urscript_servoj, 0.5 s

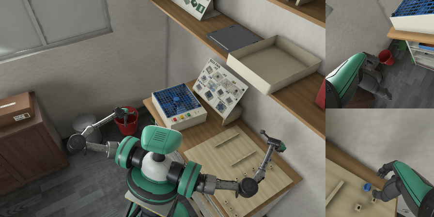R joints 108 79 -81 71 70 -68 28, 580 -622 918, 0 1 -100, 82 -57 0, 42, tips 15 18 125, 24 75 126, 7 75 126, -10 40 66, -21 40 59. L joints 70 135 -43 144 90 -56 53, 365 405 946, 0 1 -100, -91 -43 -1, 96, tips 15 12 123, 21 -106 124, 4 -106 125, -13 -107 122, -28 -104 102. Torso joints 140. Base. Camera -491 -316 2271, 60 29 -74, 43 -90 -1
servoj([1.8790, 1.3788, -1.4077, 1.2422, 1.2288, -1.1821, 0.4930]) # right
rq_move(143) # right
set_thumb([0.015, 0.018, 0.125]) # right
set_index([0.024, 0.075, 0.126]) # right
set_middle([0.007, 0.075, 0.126]) # right
set_ring([-0.010, 0.040, 0.066]) # right
set_little([-0.021, 0.040, 0.059]) # right
servoj([1.2175, 2.3523, -0.7517, 2.5053, 1.5790, -0.9744, 0.9261]) # left
rq_move(0) # left
set_thumb([0.015, 0.012, 0.123]) # left
set_index([0.021, -0.106, 0.124]) # left
set_middle([0.004, -0.106, 0.125]) # left
set_ring([-0.013, -0.107, 0.122]) # left
set_little([-0.028, -0.104, 0.102]) # left
set_torso([0.140])
set_base([0.000, 0.000, 0.0000])

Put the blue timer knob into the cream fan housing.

servoj([1.7495, 1.3957, -1.4427, 1.2376, 1.2416, -1.0207, 0.5320]) # right
rq_move(142) # right
set_little([-0.022, 0.040, 0.059]) # right
set_base([0.000, 0.000, 0.0001])
